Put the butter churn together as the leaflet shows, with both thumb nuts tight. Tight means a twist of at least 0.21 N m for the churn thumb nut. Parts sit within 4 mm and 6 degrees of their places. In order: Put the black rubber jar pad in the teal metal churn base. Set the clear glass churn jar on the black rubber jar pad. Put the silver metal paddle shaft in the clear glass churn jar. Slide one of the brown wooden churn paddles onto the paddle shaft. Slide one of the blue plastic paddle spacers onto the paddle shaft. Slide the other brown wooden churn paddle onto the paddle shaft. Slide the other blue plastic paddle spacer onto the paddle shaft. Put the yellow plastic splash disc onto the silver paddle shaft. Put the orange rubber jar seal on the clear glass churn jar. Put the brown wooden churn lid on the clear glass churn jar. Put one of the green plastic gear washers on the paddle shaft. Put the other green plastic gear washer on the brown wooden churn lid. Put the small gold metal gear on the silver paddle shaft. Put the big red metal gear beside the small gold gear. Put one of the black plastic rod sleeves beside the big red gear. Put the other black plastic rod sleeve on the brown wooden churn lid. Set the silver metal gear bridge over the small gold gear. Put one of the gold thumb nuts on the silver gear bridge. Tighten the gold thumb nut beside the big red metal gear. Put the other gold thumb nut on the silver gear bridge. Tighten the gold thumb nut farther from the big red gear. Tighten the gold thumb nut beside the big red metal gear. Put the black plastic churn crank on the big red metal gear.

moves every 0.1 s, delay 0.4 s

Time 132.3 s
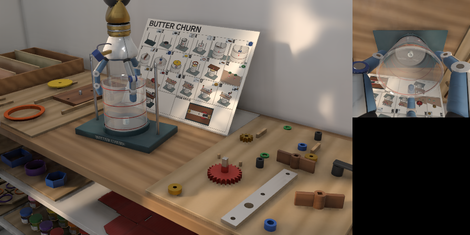C523 R465586500499600500450499587109t500436647i552530647m444532646e399480481

R499501500t499519500i473484498m530481498
Rt499510502i484491502m517489502
Rt499497503i501501504m503498504
R500501500t500486501i511507502m489507502
Rt500486500i517510499m489507500
Rm488508497
Rt500494498i510505497
Rt500496499m496503499
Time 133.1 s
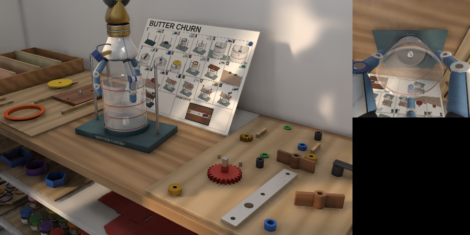C523 R465586500499600500450499587112t500434648i553530648m443532647e399480481

hold
R500497500t500499500
R500492500t500501500
R500485500
R500478499
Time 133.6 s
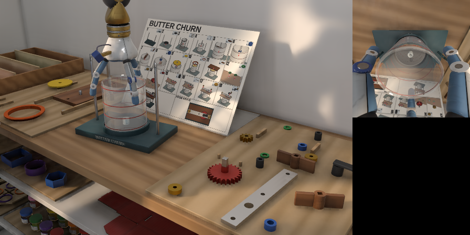C523 R465587500499600500450499587142t500418647i570540647m430541646e399480481

R500472499
R500466500
R500462500
R500460501
R499463505t500501500i498499500m501499500
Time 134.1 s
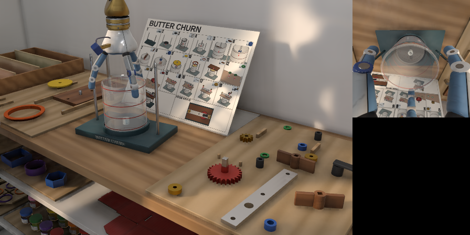C523 R465581500499600500450499587142t500418647i571541647m429541647e396478480

R496470513t500507502i490495503m509494503
R493481523t500502500i498499500m501499500
R489491533t500504499i497498499m503498499
R487496539t500507499i495497499m505497498
R485498542t500510499i491495499m508496499
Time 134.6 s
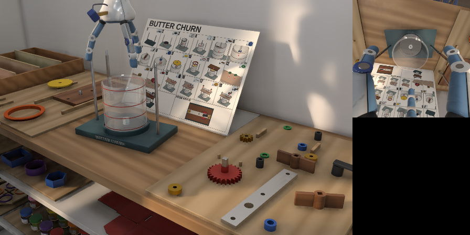C523 R465563501499600500450500587142t500418647i571541646m429541647e390474479

R485499542t500510500i490495500m509495500
R486500541t500508500i490495500m510495500
R487500541t500506500i490494500m510494500
R487499540t500506500i490494500m509495500
R486500540t500506500i490494500m509494500
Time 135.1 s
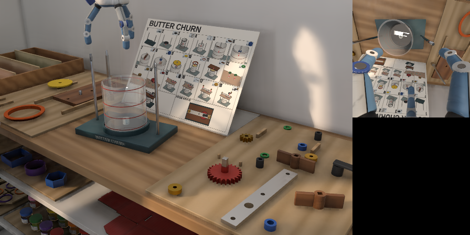C523 R459555519499600500450500587126t500428647i561535647m439535647e388474484

R487499541t500507500i490494500m510494500
R487499542t500508500i490494500m510494500
R487500542t500509500i490494500m510494500
R488503537t500509500i490494500m510494500
R490508528t500508500i489494500m511494500
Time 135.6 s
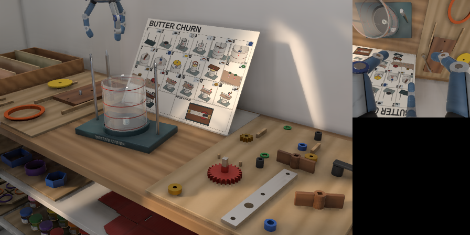C523 R452555542499600500450500587097t500439647i546527647m452528647e389477493

R494514517t500510500i490494500m511494500
R497519508t500512500i495497500m505497500
R499518502t500512500i496497500m505497500
R500514500t500512500m504498500
R500509499t500503499i493496498m507496498
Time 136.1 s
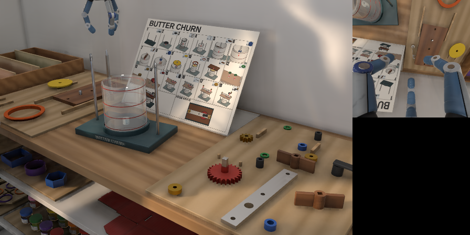C523 R446556562499600499450500587066t500452647i532518647m466519647e391483503

Rt500509497i485492494m516491494
Rt500504500i500501500m501500500
R500500500t500508499i495497498m506496498
Rt500500502i508504503m492504503
Rt500499501
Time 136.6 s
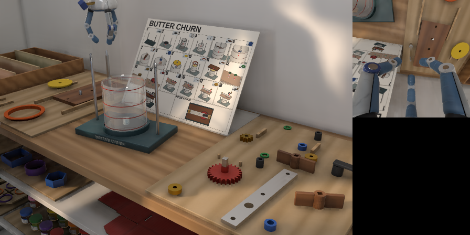C523 R445565564499600500450500587042t500468647i524514647m475514647e392484505

Rt500498501i505503502m495503502
R500503500
R500508500t500501500i499500500m501500500
R500512499t500504498i495497498m505497498
R500514499t500502500i498499500m502499500
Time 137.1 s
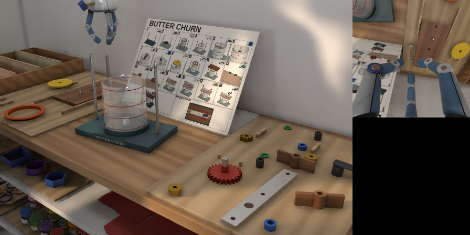C523 R445565564499600500450499587035t500473646i521512646m479512646e392484505

R501514499t500503499i496498499m505497499
R500513500t500508498i491495496m510495496
R500511500t500501500i499499500m501499500
R500508499t500505499i494496498m506496498
R500504499t500496502i505503503m494503503
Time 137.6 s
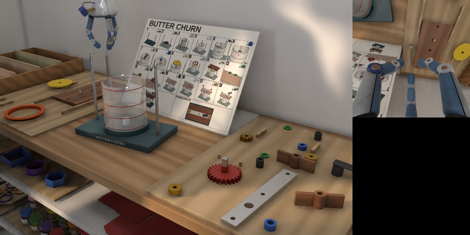C523 R445570564499600500450499587032t500475646i520512646m480512646e393485506

Rm495503502
hold
hold
Rt500503500i498499500m502499500
Rt500505500i496497500m504498500
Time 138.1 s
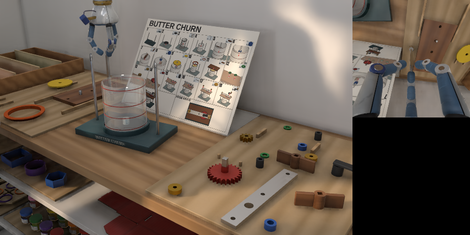C523 R445575564499600500450499587021t500480645i515509644m485508645e394486506

Rt500505500
Rt500505500i496498500m504498500
Rt500505500i496498500m504498500
Rt500505500i496498500m504498500
Rt500505500i496497500m504497500
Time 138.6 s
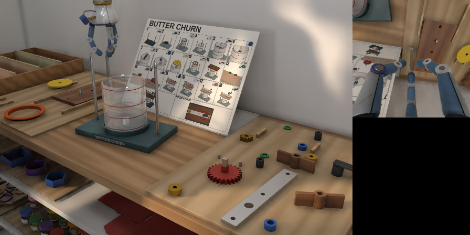C523 R445575564499600500450499587027t500479647i518511647m481511647e394486506

Rt500505500i495497500m504497500
Rt500505500i495497500m504497500
Rt500505500i495498500m505498500
Rt500505500i495497500m505498500
Rt500503499i496498498m504498498
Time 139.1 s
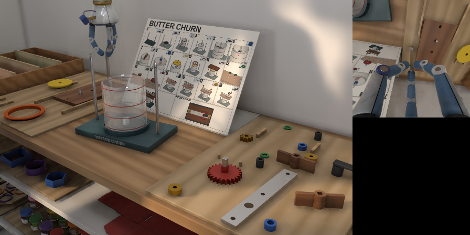C523 R445575564499600500450499587013t500486647i513507647m487508647e394486506

Rt500508495i488493492m512493492
Rt500514491i481489486m519489486
Rt500515490i480488485m520488485
Ri481489486m519489486
hold
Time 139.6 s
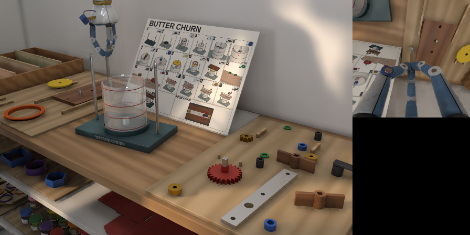C523 R445575564499600500450499587004t500491647i509505648m490506648e394486506

hold
R500496500i481490487
R500491500
R500487500
R500486500
R500485500
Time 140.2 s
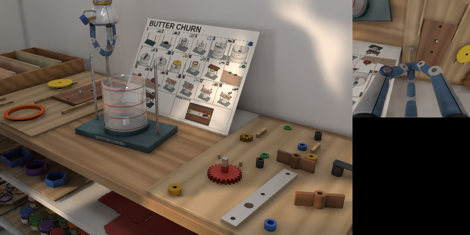C523 R445575564499600500450499587001t500492646i508503646m491505646e394486506

R500484500
R499482499
R499480499t500514492i480491487
R500479500
R500479500
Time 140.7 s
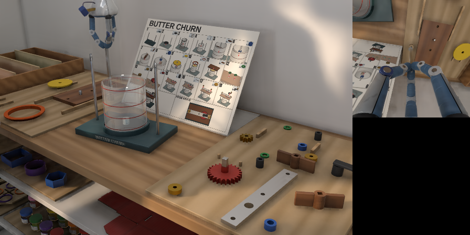C523 R445568564499600500450499587001t500492646i508503646m491505646e393485505

R500481500
R500484500
R500488500
R500492500
R500496500
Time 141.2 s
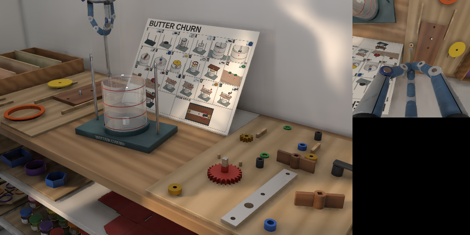C523 R445557564499600500450499587001t500492646i508504646m491505646e391483504

hold
hold
hold
R500495500
R500490500
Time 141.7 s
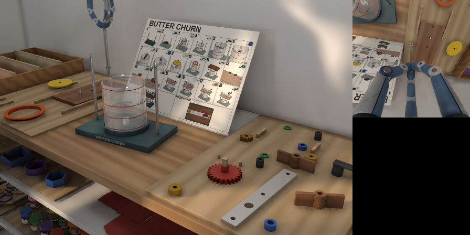C523 R445552564499600500450499587001t500492646i508504646m491505646e391483504

R500485500
R500482499
R501482495
R503482490500499500500
R506484481500497500500
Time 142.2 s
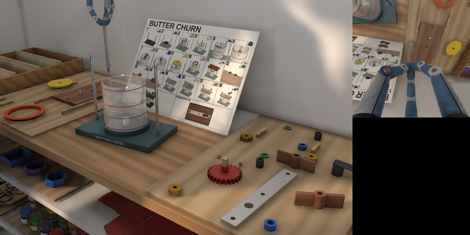C523 R445550564499600500450499587001t500492646i508504646m491504646e391482504

R509488473500497500500
R510490470500497500500
R510491470500496501500
R510491471500496501500
R510491471500496500500
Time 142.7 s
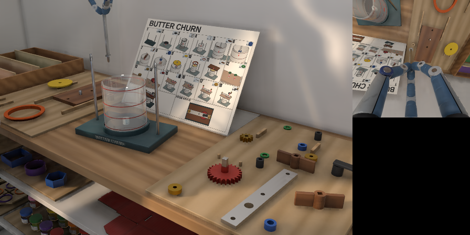C523 R447541558499600500448499585001t500492646i508504646m491504646e390480501

R510491471500496500500
R510491470500497501500
R511492470500497501500
R510494470500497500500
R510495470500498500500
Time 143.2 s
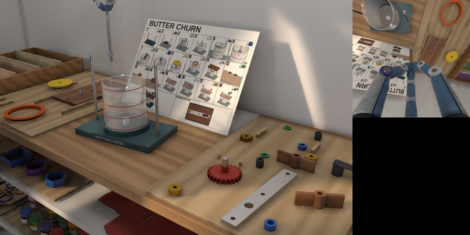C523 R452536542499600501442498581001t500492646i508504646m491504646e388476492

R510497470
R510499469
R510499469
R510499469
R510500469
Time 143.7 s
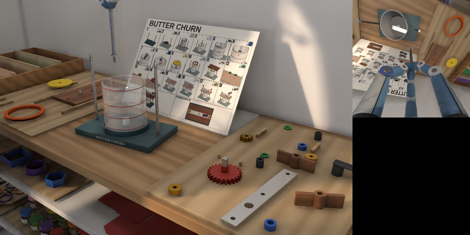C523 R457533525498600502438497578001t500493646i508504646m491504646e387473485

R510502471499500500500
R509504474t500513492i480491486m520490486
R507510480
R504517486
R502524493
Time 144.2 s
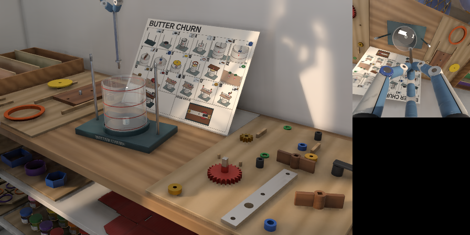C523 R463533508498600502438497578001t500493646i508504646m491504646e386472479

R501529497
R500531500
R499530501
R500528501
R500525500
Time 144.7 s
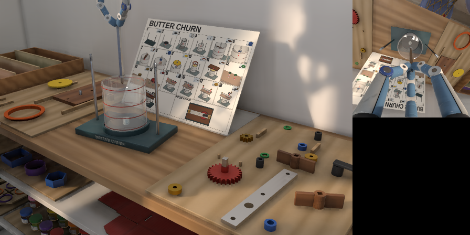C523 R465542500497600501438497578001t500493645i508504646m491505646e387472477

R500520500
R501517500
R501513500
R500508500
R499503500
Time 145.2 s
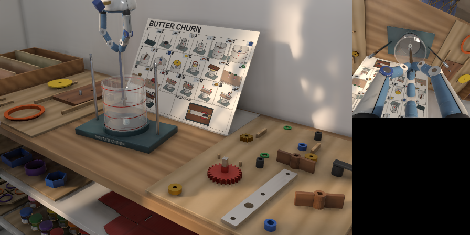C523 R465558500497600501438498578001t500493645i508504646m491505646e390474477

hold
R500500500
hold
hold
R500499500
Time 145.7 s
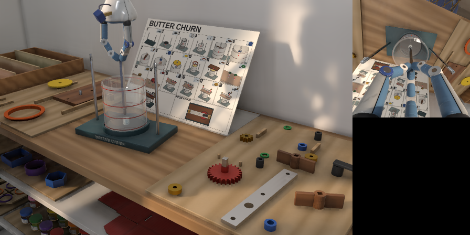C523 R465563500498600501438498578001t500493645i508504646m491505646e392474478

R500501500t500512493i479492486m521491486
R500503501
R500505501
R500506501
R500506500
R499506500
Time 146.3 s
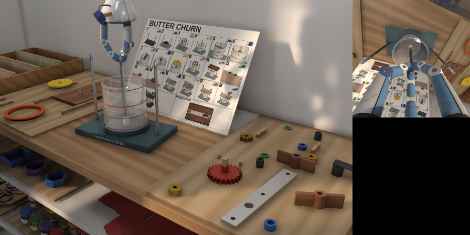C523 R465563500498600501438498578001t500493645i507504646m491505646e392475478

R499506499
R500506500
R501506500
R500505500
R500505500
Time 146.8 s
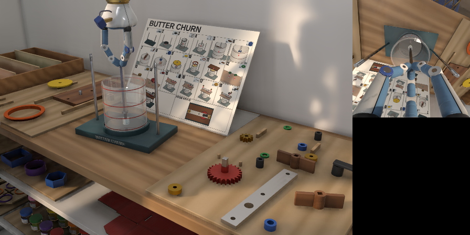C523 R465567501497600501438498578001t500493645i507504646m491505646e393475478

R500505500
R500504500
hold
hold
R500502500t500506497i489496494m511495494
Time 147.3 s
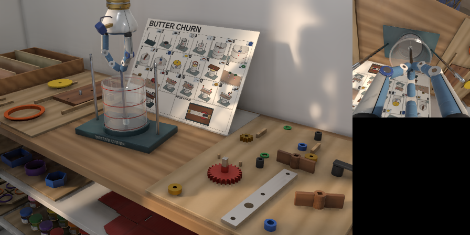C523 R465570501498600501438498578001t500493645i507504646m491505646e394476478

R500501500t500499500i499500500m501500500
R500501500i501500500m499500500
Rt500498500i501501500m499501500
Rt500498500i501501500m499501500
Rt500497500i502501500m498501500
Rt500491500i508505499m493504499
Rt500489501i510506500m491505500
Rm493504500
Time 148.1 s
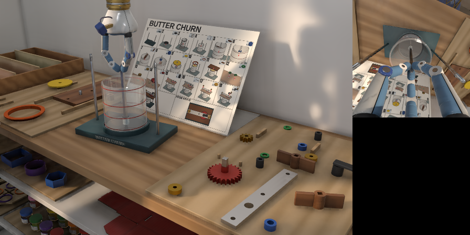C523 R465570501498600501438498578005t500491646i509505647m489506647e394476478

Rt500495501
hold
Rt500497500i502501500m498501500
R500499500t500492500i506504500m494504500
R500498500i506504500m494504500
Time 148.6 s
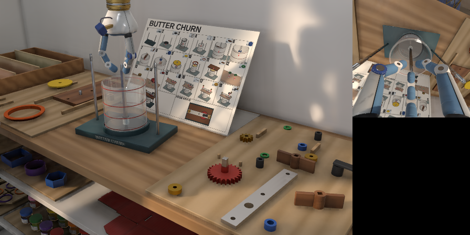C523 R465570501498600501438498578025t500480647i518510646m482510646e394476478

Ri505503500m495503500
hold
hold
hold
R500496500500501500500t500499500i501500500m499501500
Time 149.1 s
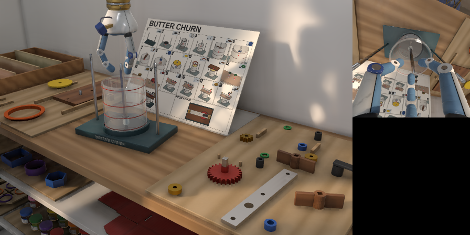C523 R465570501498600501438498578039t500472647i523514647m476514646e394476478

R499491500500502500500t500498500i502501500m498501500
R499487500500503499500t500498500
R500484500500504499500t500498500i502501500m498501500
R500482500499505500500t500497500i502501500m498501500
R500480500499506500500i502501500m498501500
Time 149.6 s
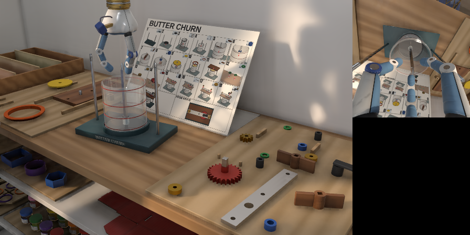C523 R465569501498600501438498579044t500470647i526515647m474515646e394476478

R500481500500505500500t500497500i503502500m498501500
R500484500500504500500m498501500
R500489500499504500500m498501500
R500492500
R500496500500501500500
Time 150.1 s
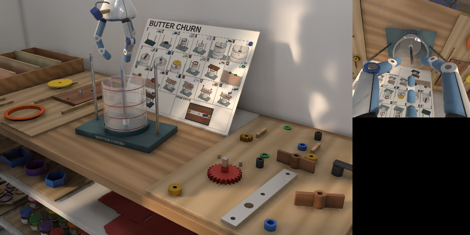C523 R465560500499600500445499584050t500466647i529516647m471517647e390474478

hold
hold
hold
hold
B500497500
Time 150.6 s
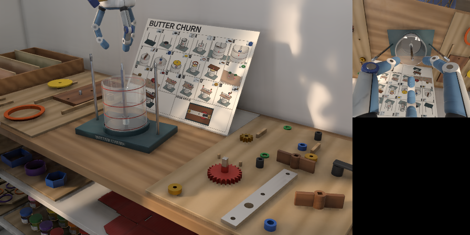C523 R465555500499600500450500586055t500464647i531518647m469518647e389473478

B500492500
B500487500
B500482500
B500477500
R500499499 B500472500
B500467500
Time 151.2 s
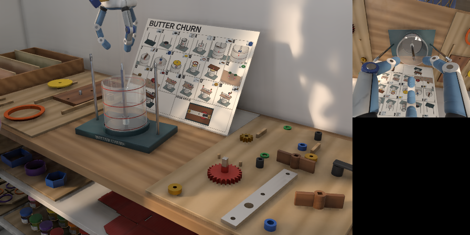C523 R467555499499600500450499587055t500464647i531518647m469518647e390473477

B500463500
B500459500
B500455500
B500452500
B500449500
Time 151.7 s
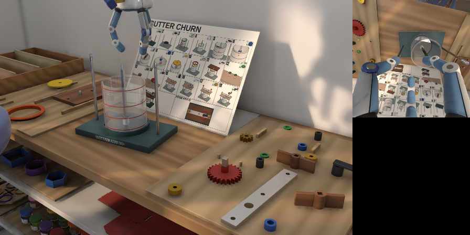C523 R478554489499600500450499587055t500464647i531518647m469518647e400473468

B500447500
B500445500
B500444500
B500443500
R500500500 B500443500
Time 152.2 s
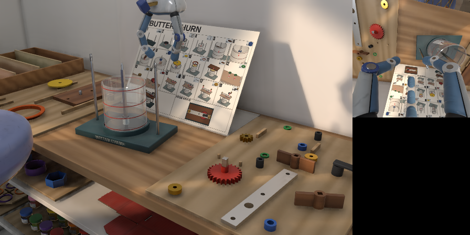C523 R498554473499600500450499587055t500464647i531518647m469518647e419473452

B500443500
B500444500
R500500500 B500445500
B500446500
B500449500
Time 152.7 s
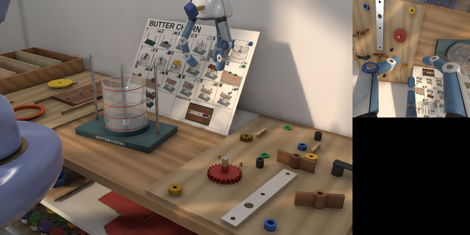C523 R521555452499600500450499587055t500464647i531518647m469518647e442473432

B500452500
B500455500
B500459500
B500463499
B500467499
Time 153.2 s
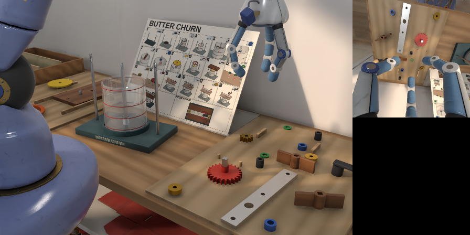C523 R544555433499600500450499587055t500464647i531518647m469518647e465473413

B500471500
B500476500
B500482500
B500487500
B500492500
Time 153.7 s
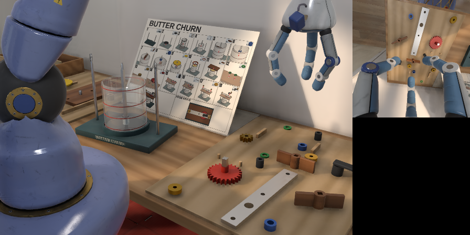C523 R559555420499600500450499587055t500464647i531518647m469518647e482473399

hold
hold
R500504500500499500500
R501510498500498500500
R501516497500496500500
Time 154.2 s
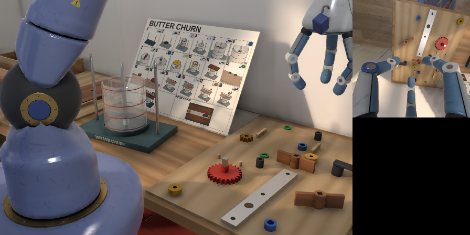C523 R565555415499600500450499587055t500464647i531518647m469518647e489473393

R501520498500495500500i499500500m501500500
R502525497500494500500
R503530495500493500500t500501500
R504534494500491500500i499499500m501499500
R504538494500490499500
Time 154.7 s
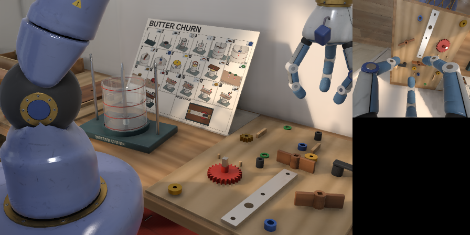C523 R565560414499600500446499584055t500464647i531518647m469518647e490474393

R503540494500490499500t500501500i499499500m501499500
R503539494500491499500
R503537494500491500500t500501500
R503533495500492500500
R502529496500494499500t500501500i499499500m501499500
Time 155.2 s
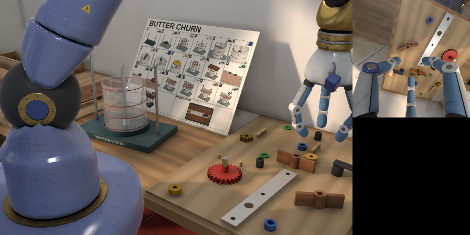C523 R567578412499600500434499575053t500465647i530517647m470517647e496477393

R501525497500496499500t500502500i498499500m502499500
R501523499t500504499i495497499m505497499
R501522500t500502500i499499500m502499500
R500520500
R500518500
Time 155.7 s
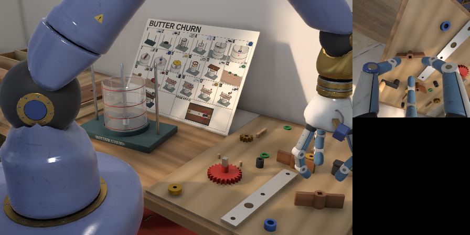C523 R569597409499600500423499564051t500467647i529517647m471517647e505484392

R500515500
R500510500
R500505500
hold
R500500500500499500500
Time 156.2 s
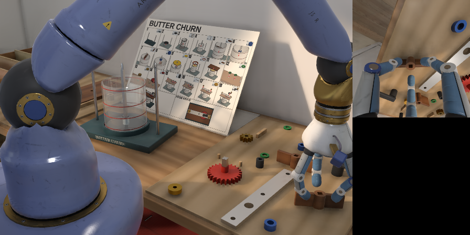C523 R569607409499600499423499564046t500469647i527515646m473515646e511489393

hold
hold
Rt500503500i498499500m502499500
Rt500506500i496498500m504498500
hold
